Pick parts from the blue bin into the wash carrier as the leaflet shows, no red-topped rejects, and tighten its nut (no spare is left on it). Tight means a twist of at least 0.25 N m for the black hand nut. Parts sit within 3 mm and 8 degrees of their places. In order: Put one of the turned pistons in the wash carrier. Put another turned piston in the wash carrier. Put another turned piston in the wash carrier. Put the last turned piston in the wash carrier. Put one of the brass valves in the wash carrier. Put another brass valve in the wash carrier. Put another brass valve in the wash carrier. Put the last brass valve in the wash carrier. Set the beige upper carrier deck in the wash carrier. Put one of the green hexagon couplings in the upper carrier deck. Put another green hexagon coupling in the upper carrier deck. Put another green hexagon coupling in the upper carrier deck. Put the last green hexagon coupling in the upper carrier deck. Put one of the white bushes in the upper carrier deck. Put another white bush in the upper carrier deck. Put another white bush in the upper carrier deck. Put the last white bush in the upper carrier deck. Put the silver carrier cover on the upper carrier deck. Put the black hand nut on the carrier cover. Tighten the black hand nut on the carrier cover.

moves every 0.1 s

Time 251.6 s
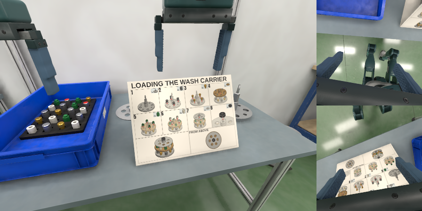C529 R517519322500600499400500494110e573479275 L440524304500600500600500507110e392490250 E496529

hold
R500497500 L500497500
R500490500e500491500 L500490500e500491500
R500482500e500482500 L500482500e500482500
R500477500e500478500 L500477500e500478500
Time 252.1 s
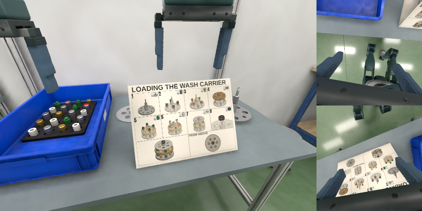C529 R517518322500600499400499494110e573480275 L440523304500600500600500507110e393491250 E496529

R500476500e499479500 L500476500e501478500
R500478500e499480500 L500478500e501479500
R500482500e500480500 L500482500e499481500
R500489500e502482500 L500489500e498484500
R500496500 L500496500
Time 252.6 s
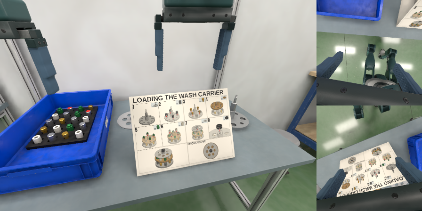C529 R517519322500600499400500494110e573480275 L440524304500600500600500507110e393491250 E496529

hold
hold
hold
hold
B501501501
B503503507
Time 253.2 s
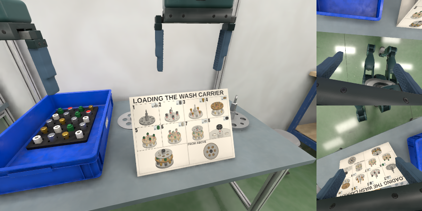C529 R517518322499600499400499494110e573479275 L440524304500600500600500507110e392490250 E496529

B506506515
B510509523
B514512530
B517516537
B520519544
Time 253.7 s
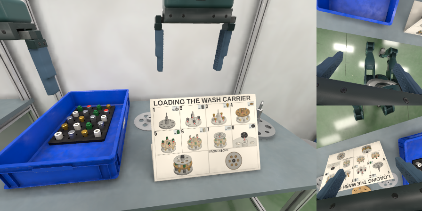C529 R517519322499600499400499494110e575479273 L440524304500600500600500507110e394490251 E496529

B523522552
B525524558
B527527563
B529529568
B531531572
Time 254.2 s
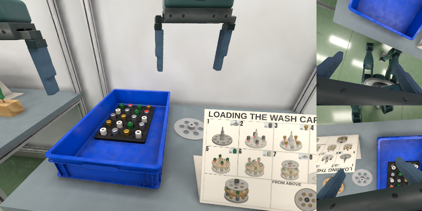C529 R517519322500600499400499494110e576479271 L440524304500600500600500507110e395490252 E496529

B533533575
B534534578
B534535580
B534535581
B535535582
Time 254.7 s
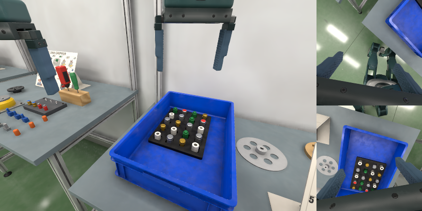C529 R517519322500600499400500494110e577479271 L440524304500600500600500507110e395490252 E496529

B535535581
B534535580
B533534578
B532532575
B531531572
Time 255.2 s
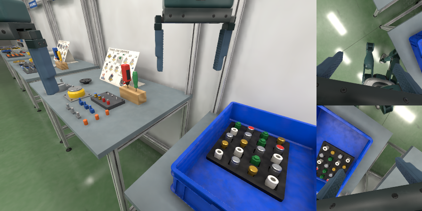C529 R517519322500600499400500494110e576479271 L440524304500600500600499507110e395490251 E496529

B529529567
B527527562
B525524557
B522521551
B519518544
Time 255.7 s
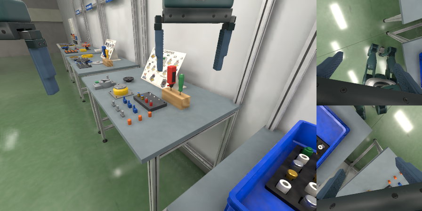C529 R517519322500600499400500494110e575479273 L440524304501600500600499507110e394490251 E496529

B516515536
B513512529
B510509522
B507506514
hold
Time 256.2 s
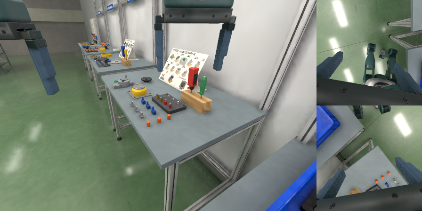C529 R517519322500600499400500494110e574479275 L440524304501600500600499507110e393490250 E496529

hold
hold
hold
hold
hold
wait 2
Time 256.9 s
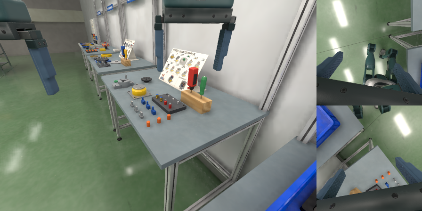C529 R517518322500600499400500494110e573479275 L440524304500600500600500507110e392490250 E496529

R501501501
R503502502499500502500
R506503504498501503500e511507506
R509505505497501504500e515510509
R512507507497502505500e518513510
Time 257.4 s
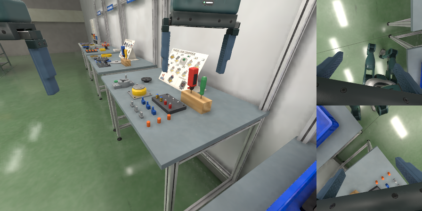C529 R520520324494600496400494495110e577482278 L440524304500600500600500507110e392490250 E496529

R515508508497502506500e522516511
R518510510496503507500e525519512
R522512511495504508500e528523512
R525515512495505509500e532528510
R529517512495507510500e534532508
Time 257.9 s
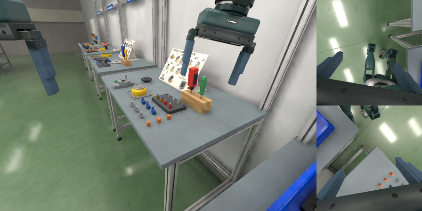C529 R532527330479597489402479504110e592494284 L440524304500600500600500507110e392490250 E496529

R534520512495508510500e536535505
R539523512495510510500e537538501
R542526511495511509500e537540496
R546529509495513508500e536542491
R551531507495515508500e536543485
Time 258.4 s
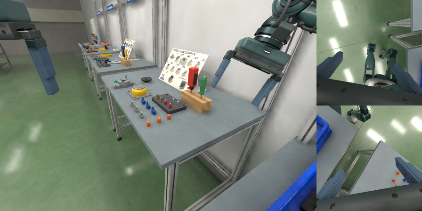C529 R555541336459590487411464527110e612515283 L440524304500600500600500507110e393490250 E496529

R555534503496517507500e535543478
R559535498496519505500e532541472
R562536492495520504500e529537465
R563536486495520502500e525532461
R565535480495521500500e522527455
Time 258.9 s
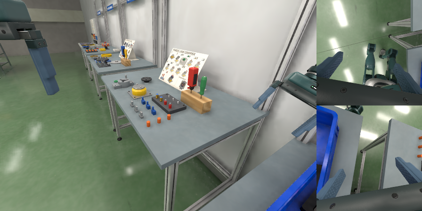C529 R588561332449586496430461560110e629536266 L440524304500600500600500507110e392490250 E496529

R566532473495522498500e518520452
R566529467494522495500e513515449
R563525463494522493500e509511451
R560520458494522492500e505504449 Le500500500
R558513454494521491500e500498450
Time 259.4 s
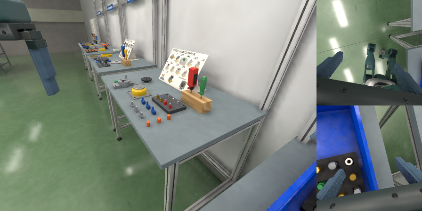C529 R623575312459591507459475588110e635544238 L440524304500600500600500507110e392490250 E496529

R554507452494519490500e497493453
R548502452494518489500e494488456
R543497453494517488500e492484460
R539492455494515488500e491485466
R533489458494513489500e490483471
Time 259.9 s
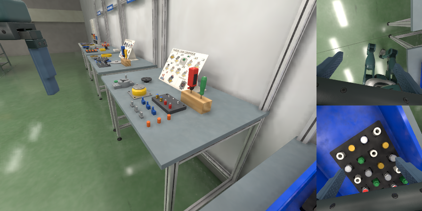C529 R648574286481598507486490599110e632537215 L440524304500600500600500507110e392490250 E496529

R527488462495511490500e489483474
R522487467495510491500e490484480
R518487472496509491500e491485484
R514489478497507493500e492486488
R510491483497504495500
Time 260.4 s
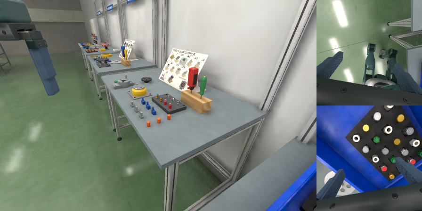C529 R658568270497600501502499600110e627529204 L440524304500600500600500507110e392490250 E496529

R506493489498503496500
R503497495
hold
R500500500
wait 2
E495501
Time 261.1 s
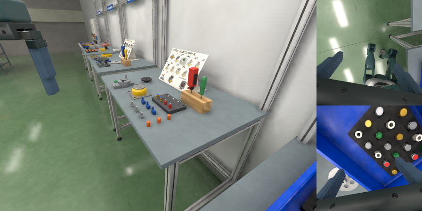C529 R659566268500600500503500600110e626527203 L440524304500600500600500507110e392490250 E496529

E478504
E449510
E415516
E385522
E364526
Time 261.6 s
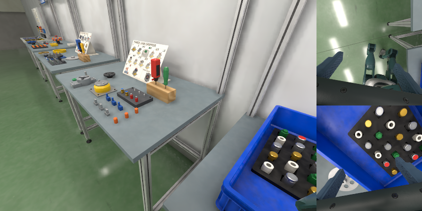C533 R639565315500600500473500596110e627526242 L419523282500600500593500537110e391489216 E478533

E354527
E355527
E369524
E394520
E427514
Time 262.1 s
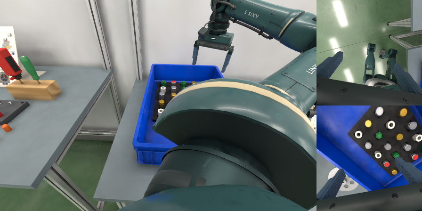C541 R543562386500600500415500552110e584523325 L404520214500600500543500590110e427486146 E436540

hold
hold
hold
hold
hold
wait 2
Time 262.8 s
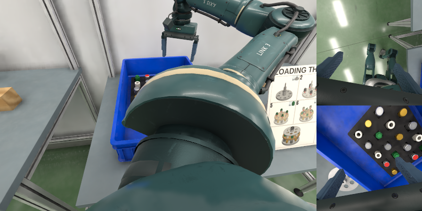C542 R521561391500600500408500540110e570522336 L407519201500600500530500595110e439485137 E428542

R500506500500507500460
R500514500500516500460
R500522500500527500460
R500528500500535501460
R500532500500538501460
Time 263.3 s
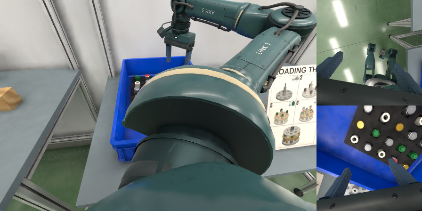C542 R521570391500600500430500571078e571522335 L407519201500600500530500595110e439485137 E428542

R500531500500537501468
R500524500500530501500
R500516500501521500500e501503500
R500509500501511500500
R500503500
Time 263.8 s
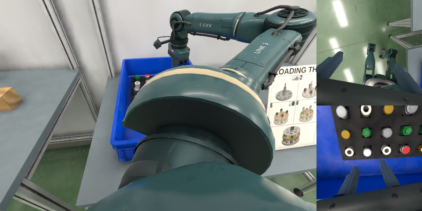C542 R521582391500600500471500596046e571522335 L407519201500600500530500595110e439485137 E428542

hold
R500499500500500500500
hold
R500502499
R500511497499500500500
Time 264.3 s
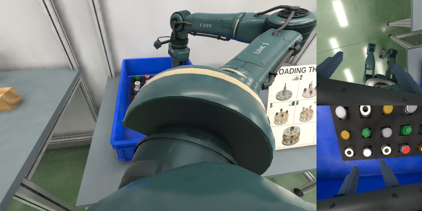C542 R521582391500600500472500596046e571522335 L407519201500600500530500595110e439485137 E428542

R499522495498500500500
R499534496
R500542498
R500542499
R499536500e496510507
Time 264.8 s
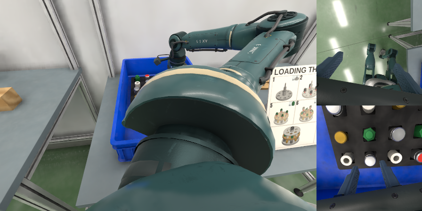C542 R521601389501600498472502596046e570524337 L407519201500600500530500595110e439485137 E428542

R500529500500500501500
R500522500500500501460
R501512500500500500460
R500504499500500500460
R500500499500500500466
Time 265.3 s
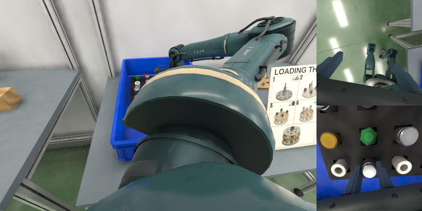C542 R521610390500600499472501596029e568527339 L407519201500600500530500595110e439485137 E428542

hold
hold
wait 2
R500492498
R500482499
R503467500499501500500
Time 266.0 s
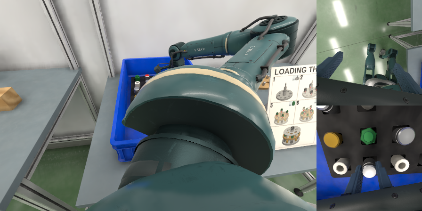C542 R521607389500600498472502596028e569526338 L407519201500600500530500595110e439485137 E428542

R508457503500503500500
R516451508500508500500e508493489
R524450512500512499500e507492489
R528453514500513500500e504491492
R527460514500513500500e502492494
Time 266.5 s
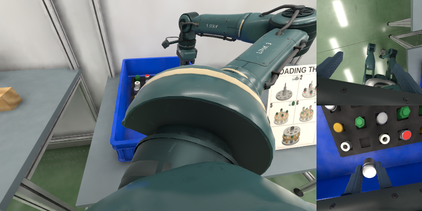C542 R531581394499600498487502599028e572521332 L407519201500600500530500595110e439485137 E428542

R521470511500510500500
R513481506500506499500
R506491503500503499500
R502497501
hold
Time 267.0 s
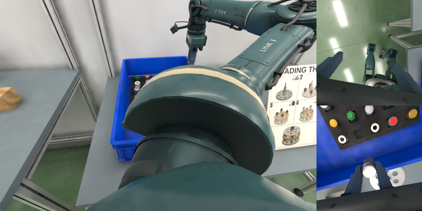C542 R537572397500600498498502600028e572519332 L407519201500600500530500595110e439485137 E428542

R500500500
hold
B496498499
B490495498
B484492497
B477489496
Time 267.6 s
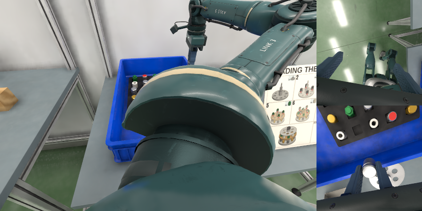C542 R537572397500600498498502600028e572519332 L407519201500600500530500595110e439485137 E428542

B471486495
B465483494
B459480493
B454478492
B450476491
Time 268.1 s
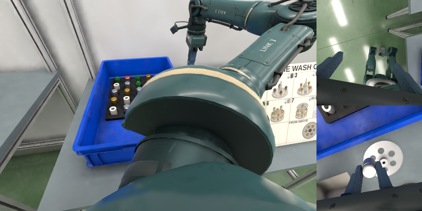C542 R537572397500600498498502600028e572519332 L407519201500600500530500595110e439485137 E428542

B446474490
B443473489
B440472489
B438470489
B437470489
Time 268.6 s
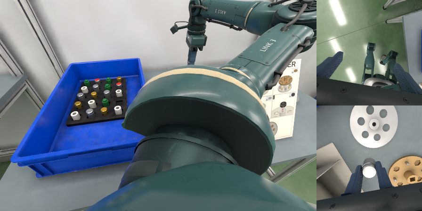C542 R537572397500600498498502600028e572519332 L407519201500600500530500595110e439485137 E428542

B437470488
B437470488
B437470489
B439470489
B441471489
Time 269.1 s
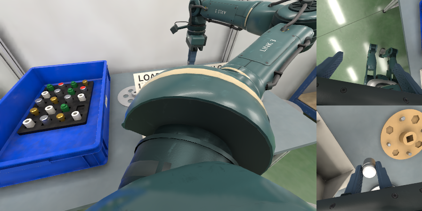C542 R537572397500600498498502600028e572519332 L407519201500600500530500595110e439485137 E428542

B444473490
B448476491
B453478492
B458479492
B463482493
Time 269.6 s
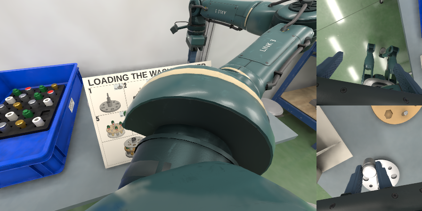C542 R537572397500600498498502600028e572519332 L407519201500600500530500595110e439485137 E428542

B468485494
B474487496
B481490497
B487494498
B494497498
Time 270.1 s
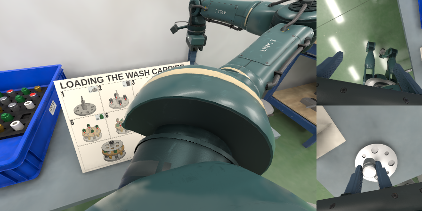C542 R537572397500600498498502600028e572519331 L407519201500600500530500595110e439485136 E428542

hold
hold
hold
hold
hold
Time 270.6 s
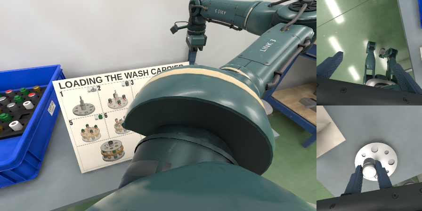C542 R537572397500600498498502600028e572519332 L407519201500600500530500595110e439485137 E428542

hold
R500510502500501500500
R499523504500503500500
R498539506501506500500
R498549507501507500500
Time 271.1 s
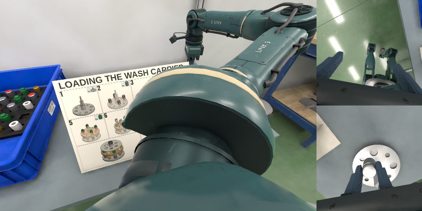C542 R537585399500600499505501600028e572521333 L407519201500600500530500595110e439485137 E428542

R499543506501506500500
R499530505501504500500
R499514502501502500500e499508504
Re501504500
R500500500
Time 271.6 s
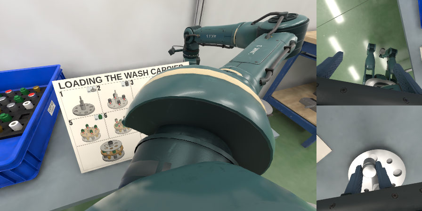C542 R536596401500600500510500600028e571525336 L407519201500600500530500595110e439485137 E428542

hold
R501501500
R505508502
R508517504
R507522504
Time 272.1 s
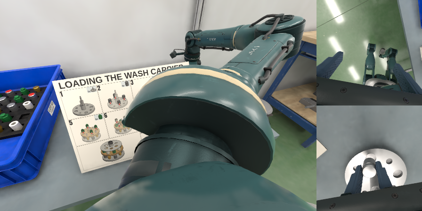C542 R539601402500600500510500600028e570526337 L407519201500600500530500595110e439485137 E428542

R505521503
R502513501
hold
hold
hold
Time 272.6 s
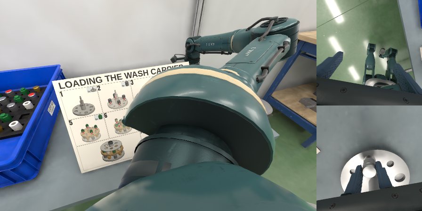C542 R540606403500600500510500600028e569527338 L407519201500600500530500595110e439485137 E428542

R500502501499500501500
R500505501498500501500
R500507501
R500508500
R500509499
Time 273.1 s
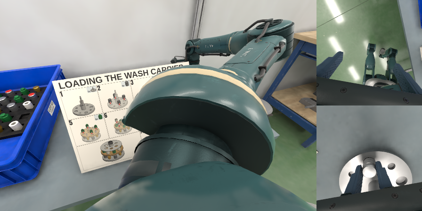C542 R540609403499600498510502599028e568528339 L407519201500600500530500595110e439485137 E428542

R500509500
R500505500
hold
hold
R500501500500500500511
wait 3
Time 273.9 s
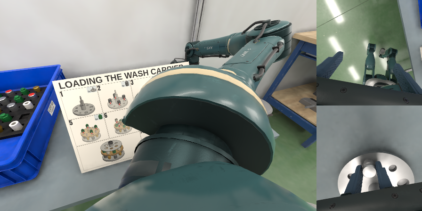C542 R540611403499600498510502599028e568529339 L407519201500600500530500595110e439485137 E428542

hold
R500500500
hold
hold
R500495500
R499487500500499500500e503500497
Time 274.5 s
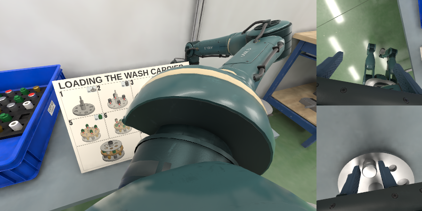C542 R540610403499600498510502599039e568529339 L407519201500600500530500595110e439485137 E428542

R495475498500494500500
R489463494500487500500
R482458490500477500507
R473462486500467500500e502493496
R467470483500460499500e500497499
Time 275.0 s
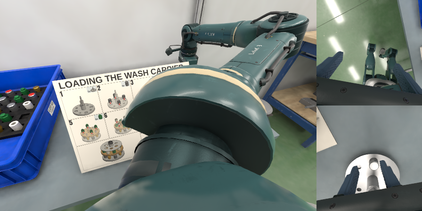C542 R531592399499600498476501597046e570525336 L407519201500600500530500595110e439485137 E428542

R464476482501458499500e498500502
R465479482500459500500e497502504
R466480482500459500500
R471484485500465500500
R479489489500475500500
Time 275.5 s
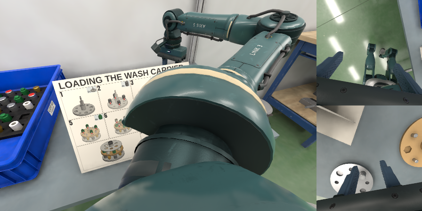C542 R513580389500600500415500553046e568525338 L407519201500600500530500595110e439485137 E428542

R488493494500485500500
R495497497
hold
hold
hold
B502501501
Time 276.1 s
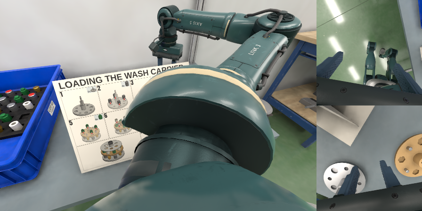C542 R510578387500600500409500542046e568525339 L407519201500600500530500595110e439485137 E428542

B509503505
B518505510
B528508515
B536511519
B544513523
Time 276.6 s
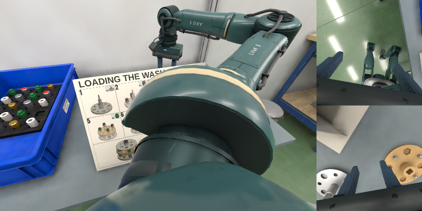C542 R510578387500600500409500542046e567525339 L407519201500600500530500595110e439485137 E428542

B550515527
B556517531
B559519533
B562520534
B564520534
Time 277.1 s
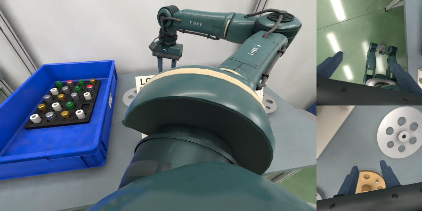C542 R510578387500600500409500542046e568525339 L407519201500600500530500595110e439485137 E428542

B564520535
B563520535
B560519533
B556518531
B551516528
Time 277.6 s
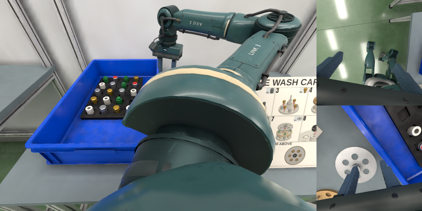C542 R510578387500600500409500542046e568525339 L407519201500600500530500595110e439485137 E428542

B545514524
B538512520
B530509516
B520506511
B511503506
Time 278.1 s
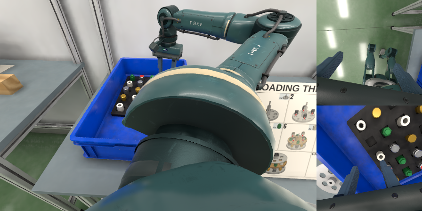C542 R510578387500600500409501542046e568525339 L407519201500600500530500595110e440485137 E428542

hold
hold
hold
hold
hold
